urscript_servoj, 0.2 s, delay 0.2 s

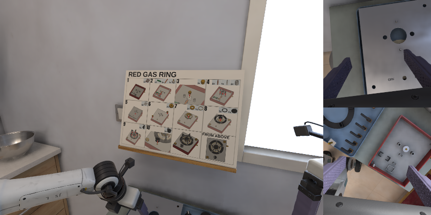R joints -10 111 24 118 -65 91 -145, 347 -372 286, 0 0 -100, 0 -100 0, 128. L joints 89 24 -102 85 -107 58 -138, 600 60 104, 38 -18 -91, -42 -91 0, 110. Torso joints 368. Base. Head -6 14. Camera 163 -10 608, 96 -10 -24, -11 -99 0
servoj([-0.1765, 1.9449, 0.4228, 2.0551, -1.1388, 1.5940, -2.5380]) # right
rq_move(0) # right
servoj([1.5528, 0.4232, -1.7793, 1.4804, -1.8609, 1.0161, -2.4047]) # left
rq_move(36) # left
set_torso([0.368])
set_base([0.000, 0.000, 0.0000])
set_head([-0.1055, 0.2445])

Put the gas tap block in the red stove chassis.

servoj([1.5202, 0.2505, -1.7760, 1.3269, -1.8390, 1.0463, -2.3966]) # left
rq_move(48) # left
set_base([0.000, 0.000, -0.0001])
set_head([-0.1068, 0.2463])
